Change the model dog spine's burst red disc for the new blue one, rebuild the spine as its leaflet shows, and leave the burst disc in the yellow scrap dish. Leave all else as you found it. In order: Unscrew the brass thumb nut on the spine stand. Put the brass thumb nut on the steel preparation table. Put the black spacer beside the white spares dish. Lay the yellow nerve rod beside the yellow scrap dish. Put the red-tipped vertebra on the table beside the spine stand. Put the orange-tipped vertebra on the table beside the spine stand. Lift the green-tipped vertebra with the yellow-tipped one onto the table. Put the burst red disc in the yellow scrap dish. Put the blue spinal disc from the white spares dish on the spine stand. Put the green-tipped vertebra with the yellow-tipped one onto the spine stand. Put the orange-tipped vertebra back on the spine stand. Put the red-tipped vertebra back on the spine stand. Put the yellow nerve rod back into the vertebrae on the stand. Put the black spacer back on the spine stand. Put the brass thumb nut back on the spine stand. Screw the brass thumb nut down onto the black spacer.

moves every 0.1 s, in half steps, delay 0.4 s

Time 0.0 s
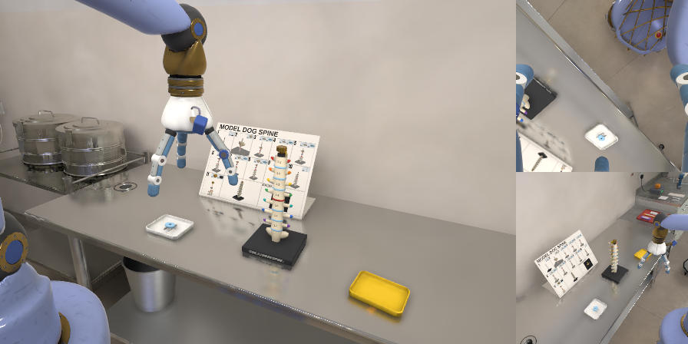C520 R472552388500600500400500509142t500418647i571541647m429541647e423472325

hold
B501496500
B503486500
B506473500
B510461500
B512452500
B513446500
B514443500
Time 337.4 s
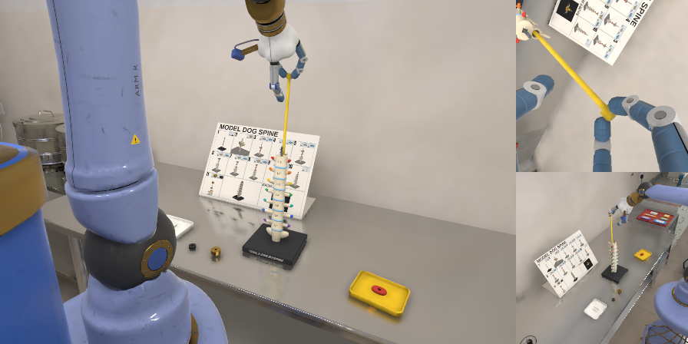C520 R519510450530568567527426562046t500439646i513509647m486509647e462471337

R500532500
R500532500
R500532500
R500532500
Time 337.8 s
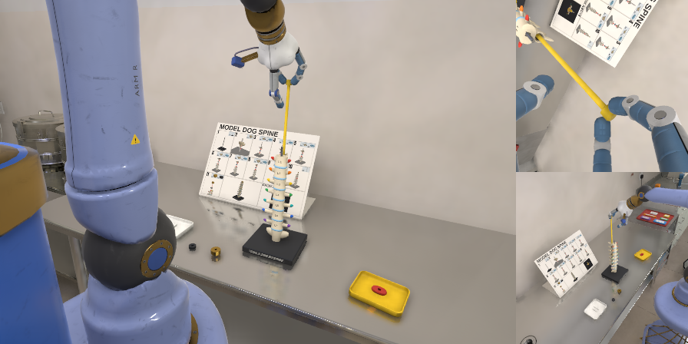C520 R519515451530568567527426562046t500439646i513509647m486509647e462471337

R500532500
R500524500
R500516500
hold
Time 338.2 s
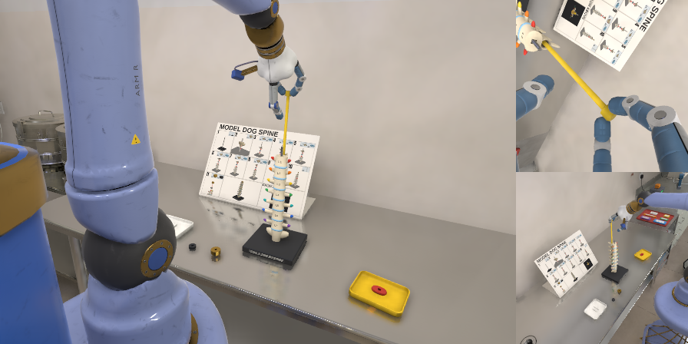C520 R520522451530568567527426562046t500439646i513509647m486509647e462471337

hold
hold
R500506500
R500512500
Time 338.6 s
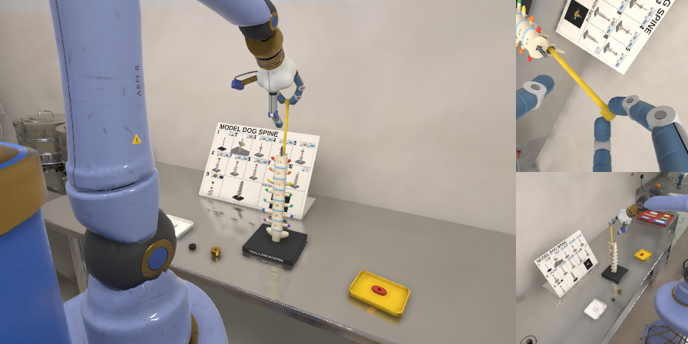C520 R520526451530568567527426562046t500439646i513509647m486509647e462471338

R501520498
R501526498
R501532498
R502532501
R500532500
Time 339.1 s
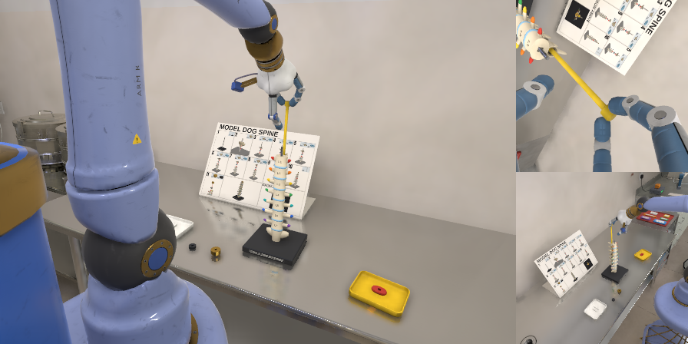C520 R519527451530568567527426562046t500439646i513509647m486509647e463471338

R500532500
R500532500
R500528500
R500522500
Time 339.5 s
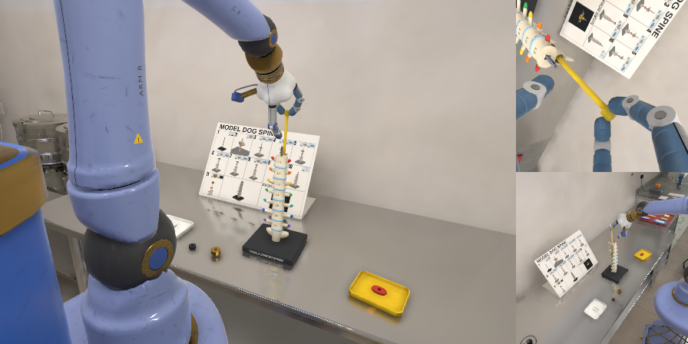C520 R520534451530568567527426562046t500439646i513509647m486509647e464471339

R500514500
hold
R500502500
hold
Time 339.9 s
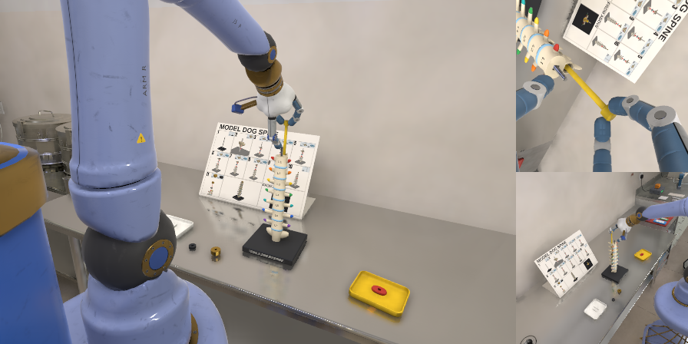C520 R520540451530568567527426562046t500439646i513509647m486509647e464471340

hold
R500504500
R500508500
R500516500
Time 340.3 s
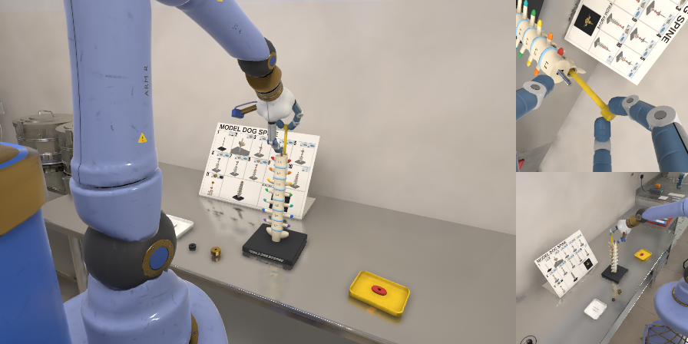C520 R520542451530568567527426562046t500439646i513509647m486509647e465472341

R498520499
R498526499
R498528499
R498530499
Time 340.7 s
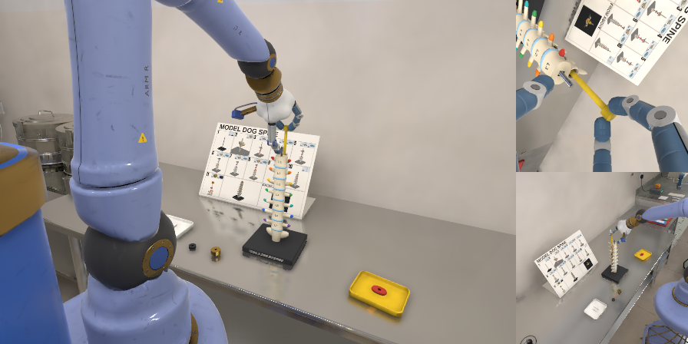C520 R520543451530568567527426562046t500439646i513509647m486509647e465472341

R500528500
R500530500
R500528500
R498528499
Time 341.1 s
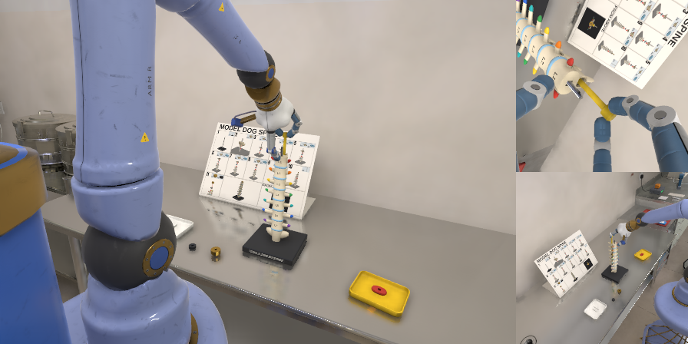C520 R519548451530568567527426562046t500439646i513509647m486509647e466472343

R498526499
R500520500
R501514498
hold
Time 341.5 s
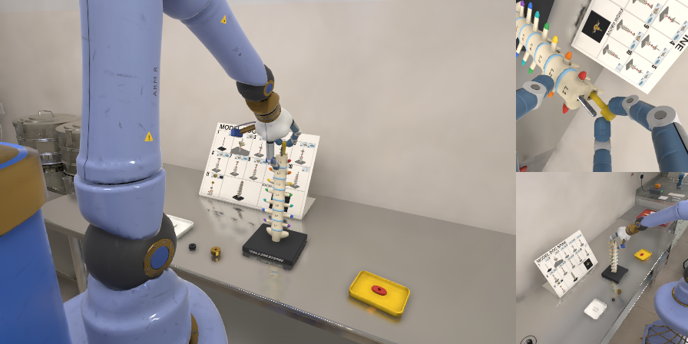C520 R519554451530568567527426562046t500439646i513509647m486509647e467472345

R500502500
hold
hold
Ri501499500m500499500
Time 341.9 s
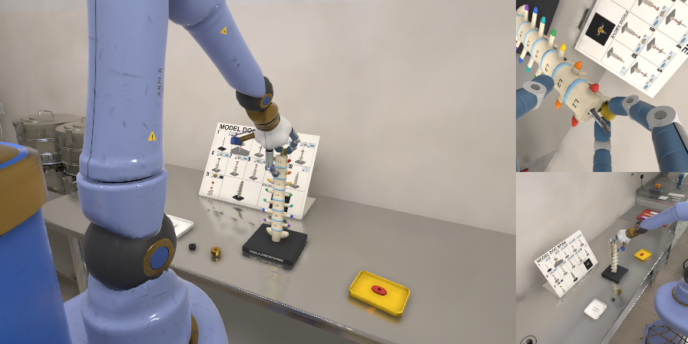C520 R519558451530568567527426562046t500439646i513509647m486509647e468472347

Rt500497501i509503503m492504503
Rt500490501i527514506m474515506
Rt500487501i545526503m455526503
Rt500484500i547527497m453527497
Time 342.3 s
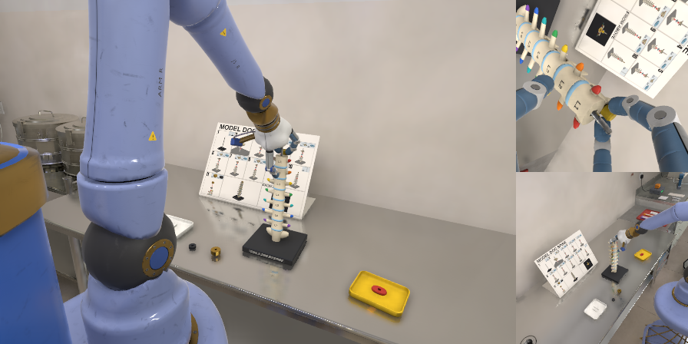C520 R519559451530568567527426562046t500439646i513509647m486509647e469472347

Rt500489499i533519494m467519494
Rt500493499
Ri506504497
Rt500499500
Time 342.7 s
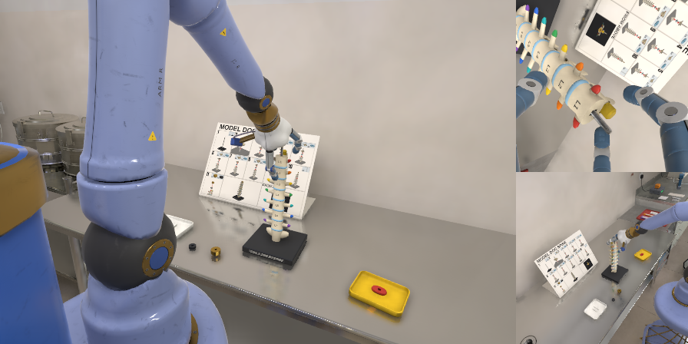C520 R519559451530568567527426562090t500429647i538522653m462522653e469472347

Rt500507500i499499499m502499499
R500494496t500514500i494496500m507496500
R497490492i490494500m510495500
R493486486t500509500i490494500m509495500
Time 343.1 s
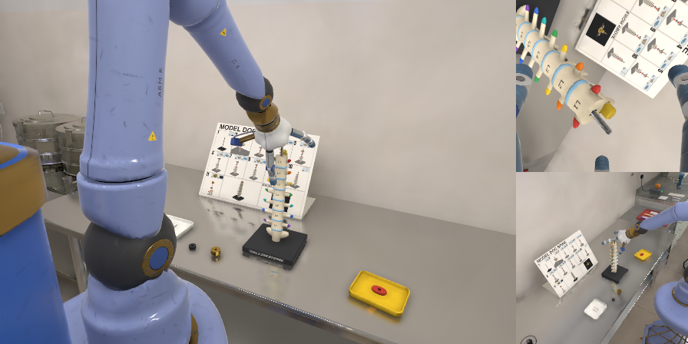C520 R519559451530568567527426562142t500417647i570540647m430541647e469472347

R488484482t500506500i491495500m509495500
R483482473t500505500i491495500m509495500
R476484465t500505500i491495500m509495500
R467490461t500506500i491495500m509495500
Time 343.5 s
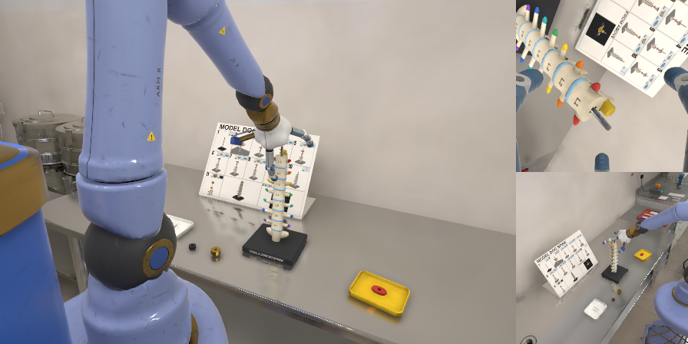C520 R519558450530568567527426562129t500429647i564537647m436537647e468472346

R458498462t500507500i491495500m509495500
R444508463495500502500t500507500i490495500m509494500
R435518465491500505500t500508500i490494499m509494499
R431530472483500508500t500508500i490494494m510494495
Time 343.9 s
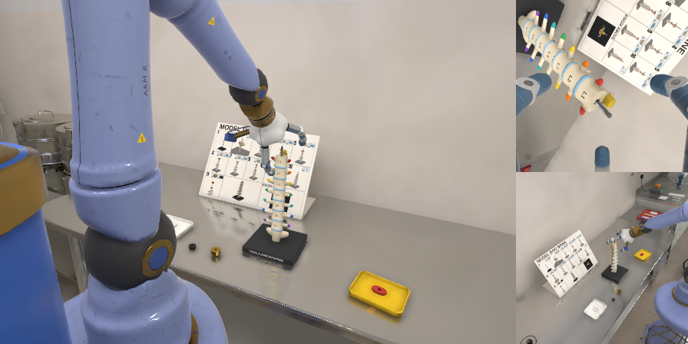C520 R515554443530567568527426562104t500437647i551529647m449530647e462471337

R432536481478500510500t500508500i490494490m511494490
R433542493473500512500t500508499i489494487m511494487
R435546500470500513500t500511493i490494491m509495490
R435550504469500515500t500512489i492495495m508495495
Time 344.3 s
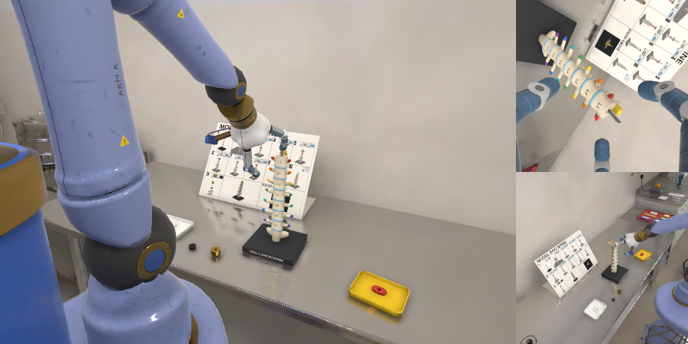C520 R504556436529569566528428564084t500446647i541524647m459524647e455472331

R436552507469498517500t500512488i498498499m503498499
R439554510467498516500t500511492i497498500m504498500
R442556514467500516500t500508496i498499500m502499500
R446558518469500517500t500505500i499500500m501500500
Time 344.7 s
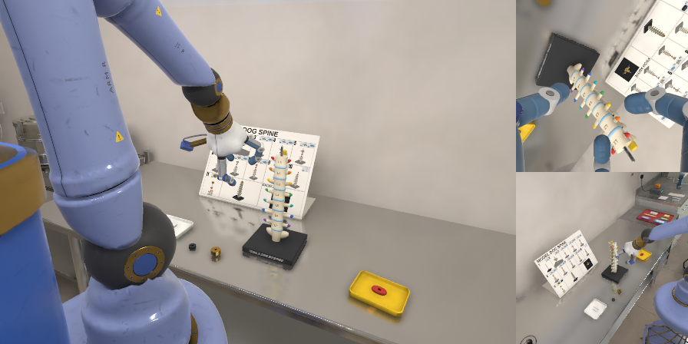C520 R488566433523584550534445577051t500460643i525515633m474515633e451472337

R451562518469500515500t500496503i496498498m504497498
R454566519472500514500t500493502i499500500m501500500
R457566518475500513500t500501498
R463564515477500512500t500506498i501501501m499501501
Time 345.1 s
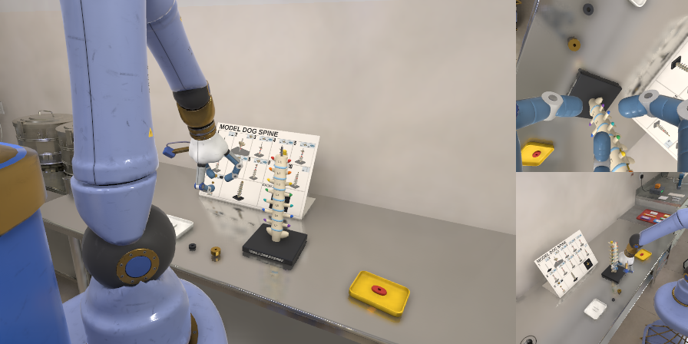C520 R477576434514594531538465586037t500472633i522513633m478513633e465472347

R470564513481500509500
R475562513487500505500m499500500
R477560514494500504500
R481554509
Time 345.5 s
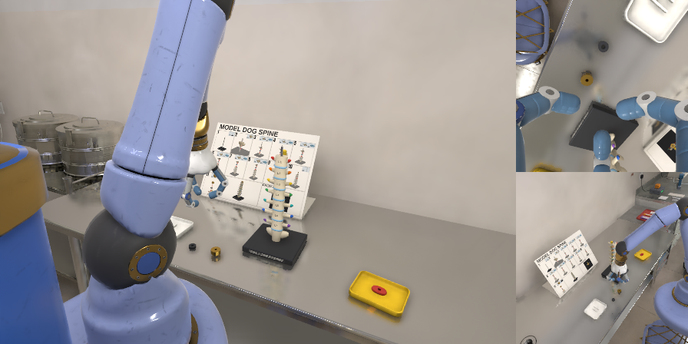C520 R467589437505599511540488591037t500469634i521512632m479512632e484480368

R486552507e504530537
R491548507
R493544506
R496540505
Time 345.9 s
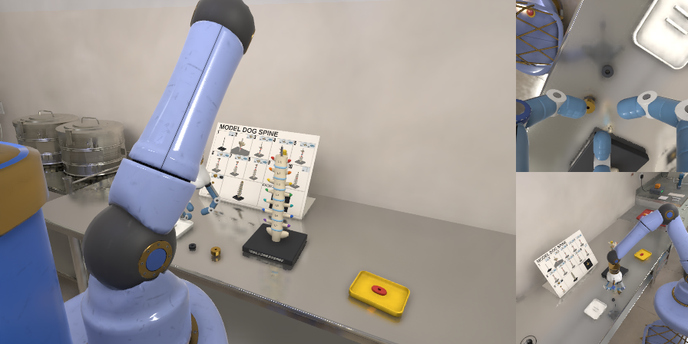C520 R461603440500600500540500591034t500475633i521513633m479513633e488489383

R497536503
R499532502
R500528500
R502522501
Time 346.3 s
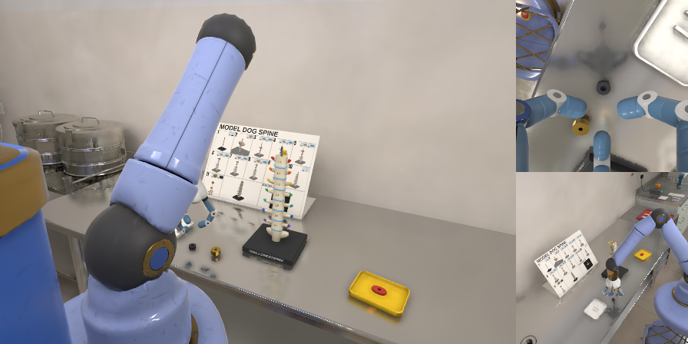C520 R458613441500600500540500591034t500475633i521513633m478513633e488495390

R502518501
R500514500
R500510500
hold
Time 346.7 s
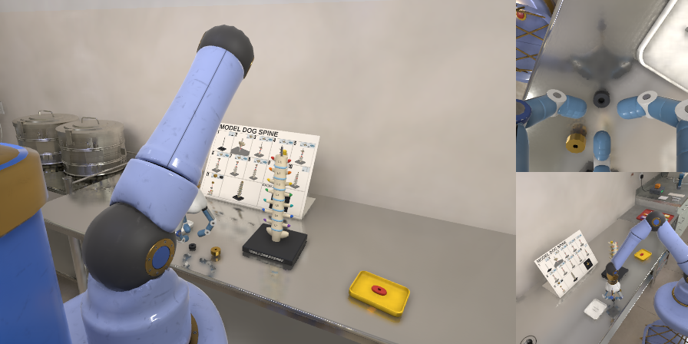C520 R458620441500600501540500591034t500475633i521513633m478513633e488498394

hold
hold
R500502500
R500506500
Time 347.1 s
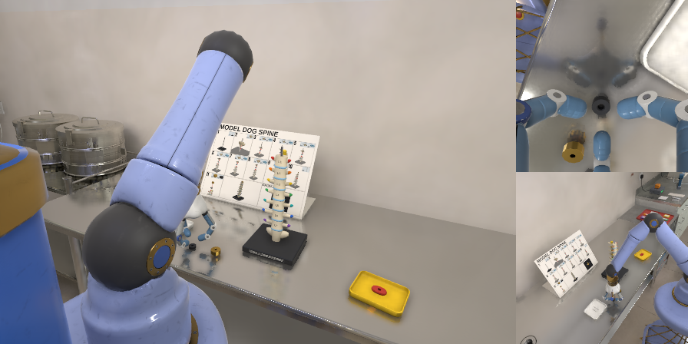C520 R458624442500600501540499591034t500475633i521513633m478513633e488500396

R500510500
R500512500
R498514499
R498514499
R501510498
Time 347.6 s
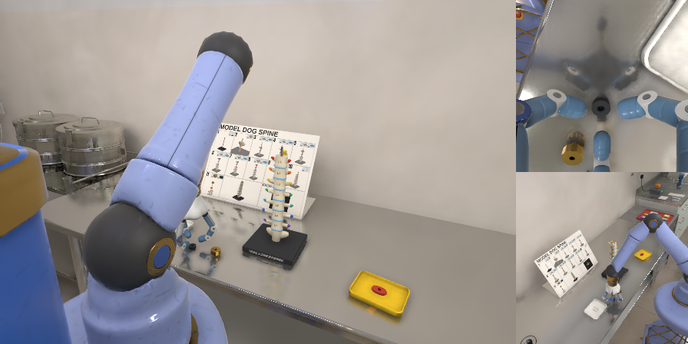C520 R458624442500600501540499591034t500475633i521513633m478513633e487500396

R501508498
R500504500
hold
hold
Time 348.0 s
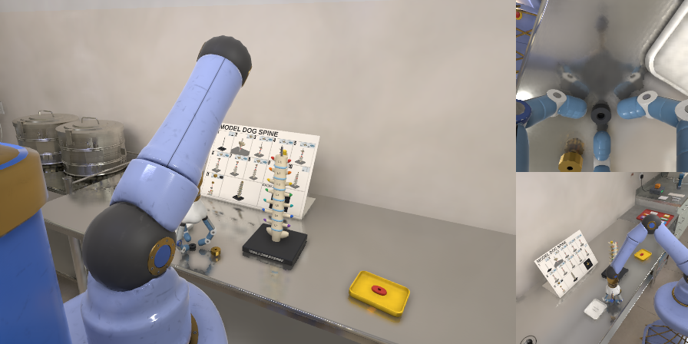C520 R458627441500600501540499592034t500475633i521513633m478513633e487502398

hold
R500502500
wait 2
R498500499
hold
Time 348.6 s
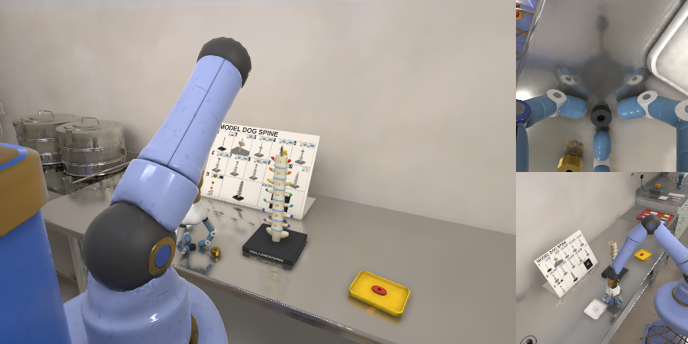C520 R458628441500600501540499591034t500475633i521513633m478513633e487502398

hold
Rt500503500i498498500m502499500
Rt500505500i496497500m504498500
Ri496497500
Rt500504500i496498500m504497500
Rt500503500i495498500m504497500
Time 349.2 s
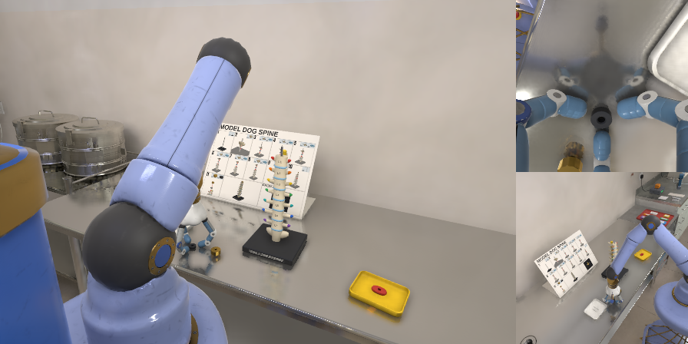C520 R458628441500600501540499591034t500475633i521513633m478513633e487503399

Rt500504500i495498500m504497500
Rt500504500i496497500m504498500
Rt500504500i496497500m505498500
Rt500501498i498499498m502499498
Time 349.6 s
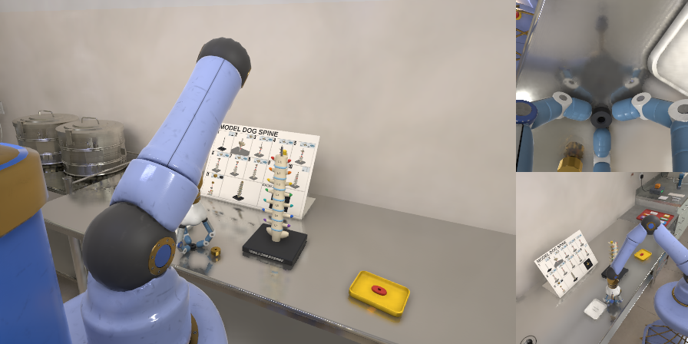C520 R458628441500600501540499591023t500481633i517509633m483510633e487503399

Rt500502497i495497496m504498496
hold
Ri496498497
Rm503498498
hold
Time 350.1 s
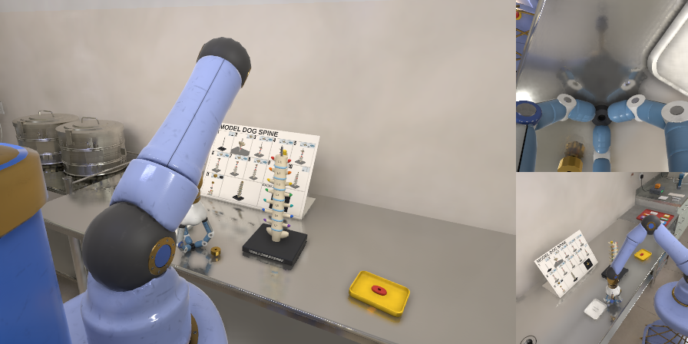C520 R458628441500600501540499591016t500484633i513508633m486508633e487502398

hold
Rt500501499i498499499m502499499
Rt500501500i500500501m501500500
Rt500499500i501500500m499501500
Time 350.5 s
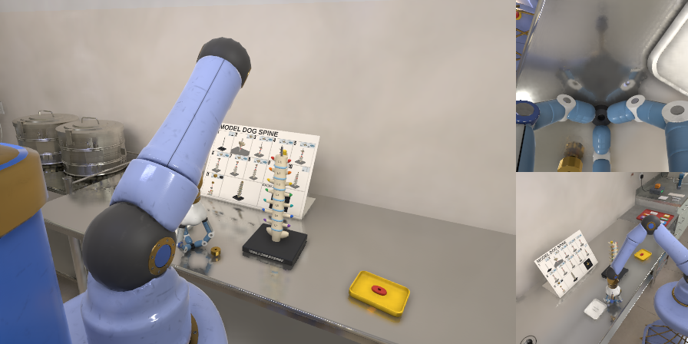C520 R458628441500600501540499591015t500484632i513507632m486507632e487503398

Rt500498500i502501500m498501500
Rt500497500i503501500m497502500
Rt500497500i503502500m497502500
Rt500496500i505503500m496502500
Rm497502500
Rm498502501
Rt500499501
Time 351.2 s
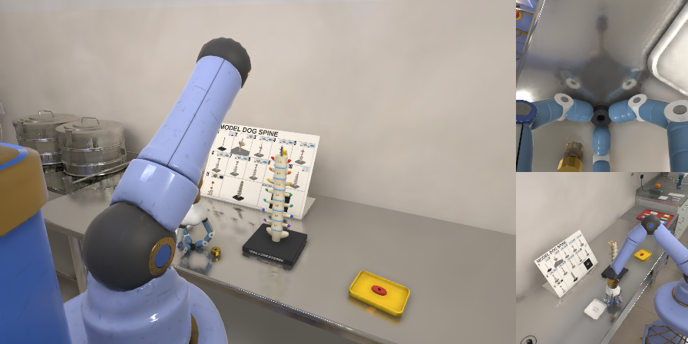C520 R458628441500600501540499591020t500481632i515508632m484509632e487503398

Rm499501501
Ri501501500
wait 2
R500502500
R502504501
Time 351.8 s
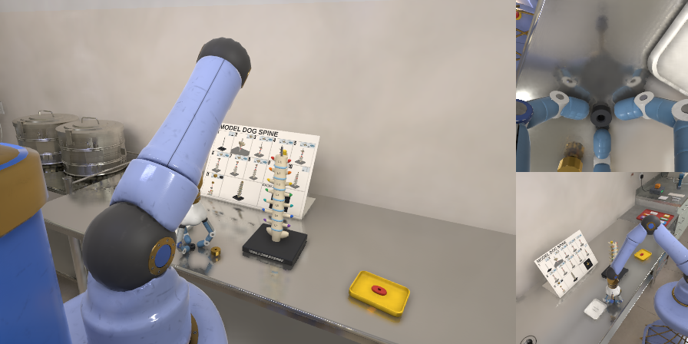C520 R458628441500600501540499591030t500477633i520512632m480512633e487503399

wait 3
R500502500
hold
R500502500
hold
Rt500499500
hold
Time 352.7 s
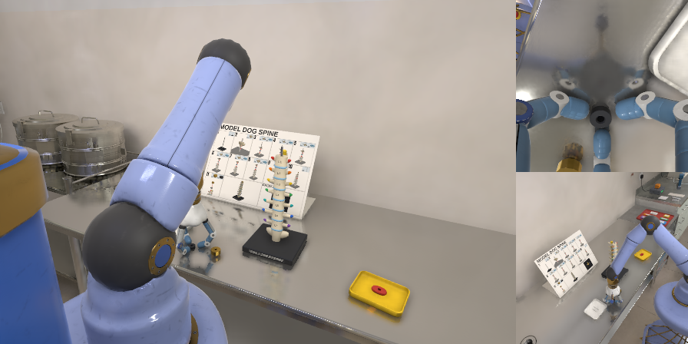C520 R458629442500600501540499591030t500477632i520512632m480511632e487503399

Rt500503500i498499500m502499500
Rt500505500i496498500m504498500
hold
Rt500504500i496498500m504498500
Ri496497500m504498500
Rt500503500m504498500
Rt500499500i500499500m499500500
R500500500t500500499i498499498m502499498
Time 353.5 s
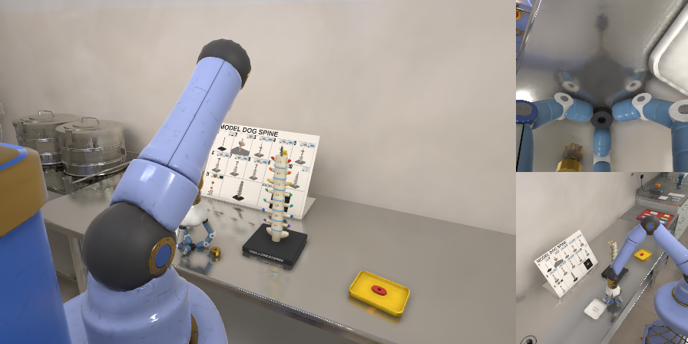C520 R458629442500600501540499591021t500482632i516510632m484509632e487503399

R498494499t500502498i496498497m504498497
R498486499e507496494
R500480500
R502482501
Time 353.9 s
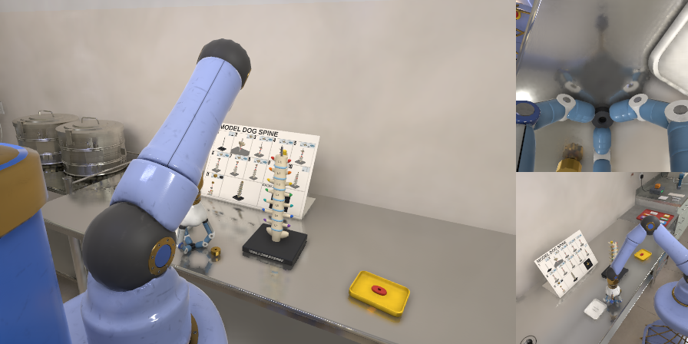C520 R458629442500600501540499591018t500483632i515508633m485509632e487503399

R500490500m503498499
hold
hold
hold
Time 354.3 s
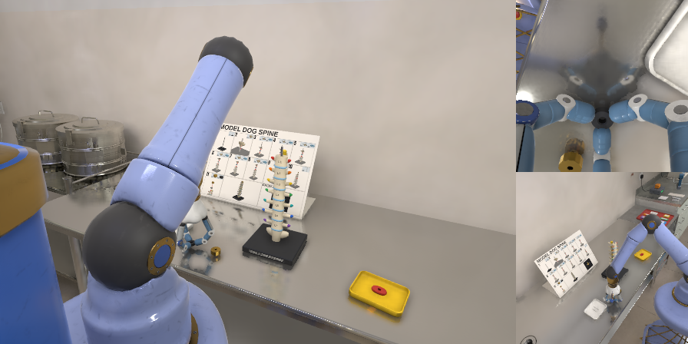C520 R458626442500600501540499591017t500484631i514508632m486508631e488502398

hold
hold
hold
hold
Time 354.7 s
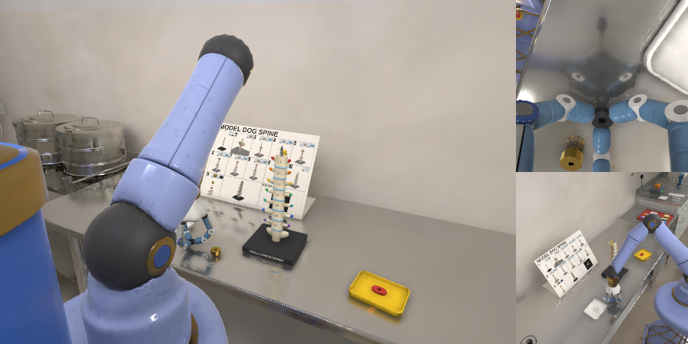C520 R458626442500600501540499591017t500484631i514508632m486508632e488501397

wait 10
R501492498
R501486498
R500480500
R500476500
R500468500
R500462500
R500456500i497497499m504499498
R502448501
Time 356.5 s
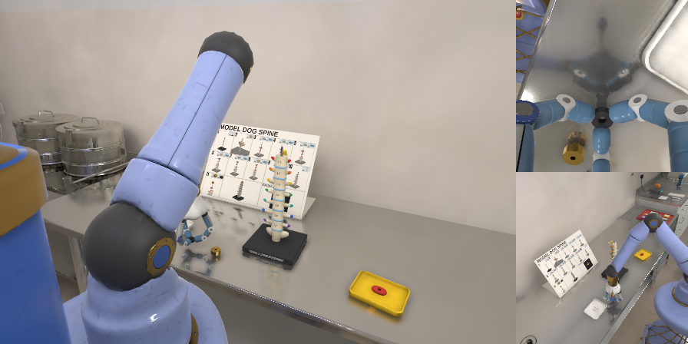C520 R458623441500600501540499591017t500484631i514508632m486508632e488500396

R504442500
R504438500e505476467
R504432500
R506424501i495498498m503498498
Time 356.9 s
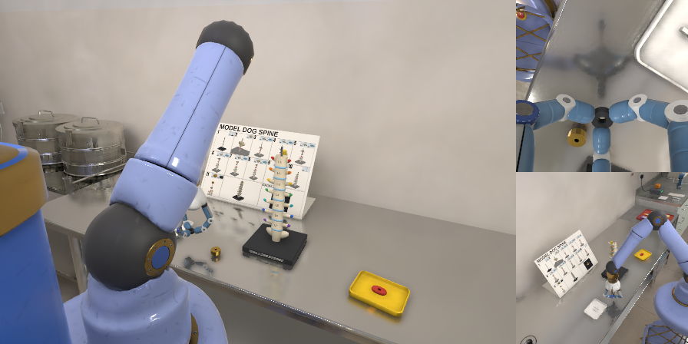C520 R458616441500600501540499591017t500484631i514508632m486508632e488496391

R509422500
R512420498
R515420500
R519420502e498482464
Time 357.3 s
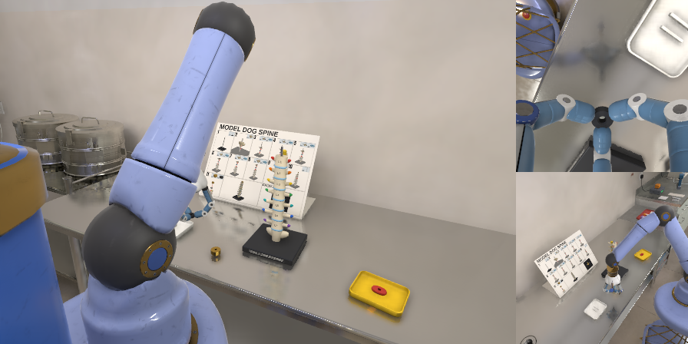C520 R459601441500600501540499591016t500484632i515507633m487508632e488488382

R524422504
R529422504
R531424505
R535428504498500499500
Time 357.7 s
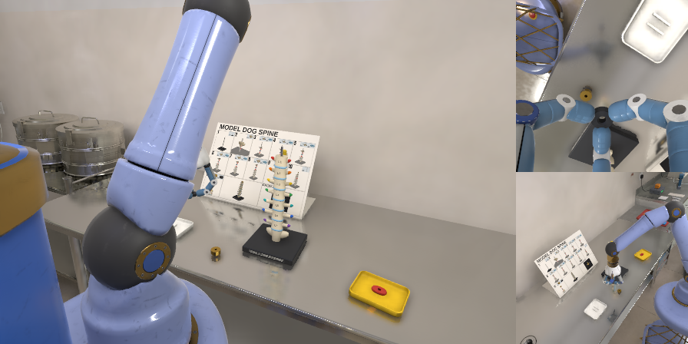C520 R461586441500600501540499591016t500484632i514508633m486507632e486484375

R541432505
R546436505
R553438508t500502500i496498497
R557442509e518506499
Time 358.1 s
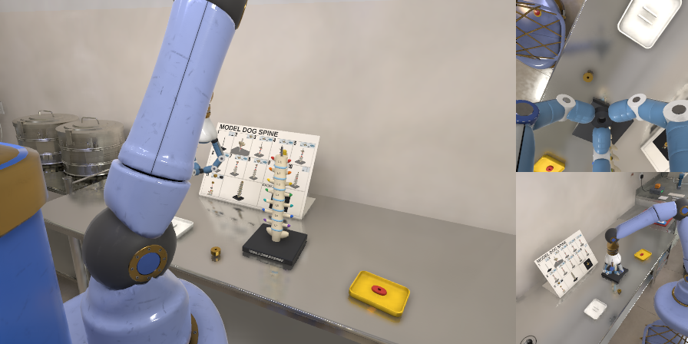C520 R466570442500600501540499592016t500484632i514508633m486507632e485480367

R560448508
R562456507
R565464506
R565470506
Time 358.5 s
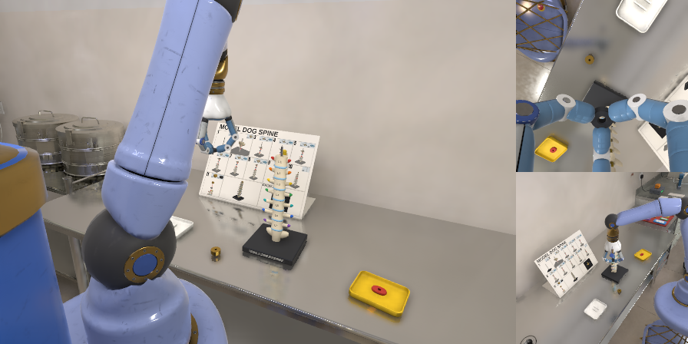C520 R476556443500600501540499592016t500483632i514508633m486507632e485479364

R565474506
R565478506
R561484505
R557490505
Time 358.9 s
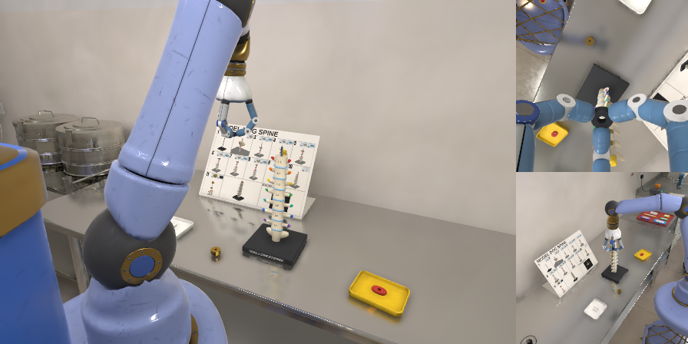C520 R490545445500600501540499592016t500483633i514507632m486507632e490481365

R552494505
R548500505
R543504506e526514509
R540508504
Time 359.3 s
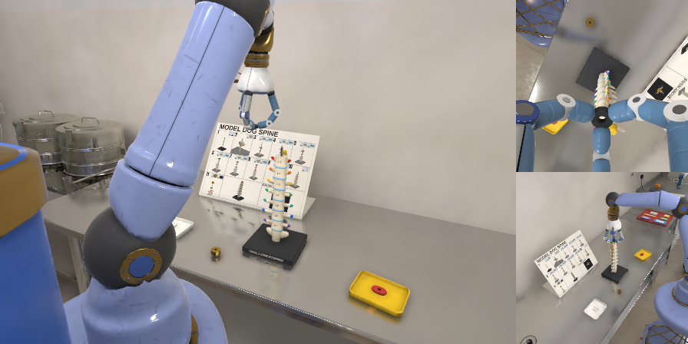C520 R502541446500600501540500592016t500483633i514507632m486507632e494483366

R534516502
R527520503
R519524502
R513524501
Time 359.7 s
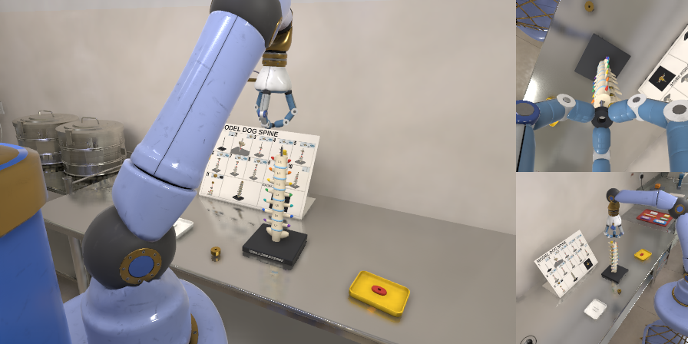C520 R512541448500600500540500592016t500483633i514507632m486507632e498486369

R507524499
R503520499
R501518498
R500516500
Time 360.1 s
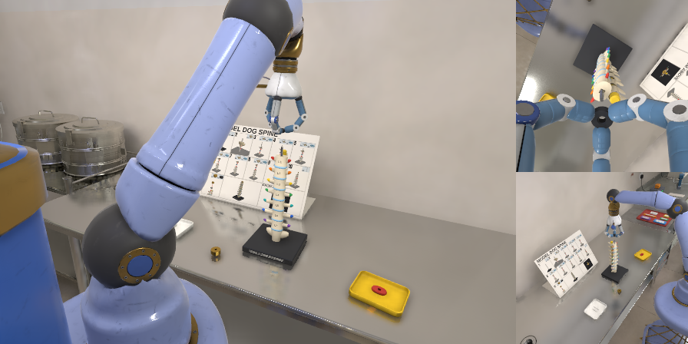C520 R518545448500600500540500592016t500483633i514507632m486507632e502488370

R500512500
R499508502
R500504500
hold
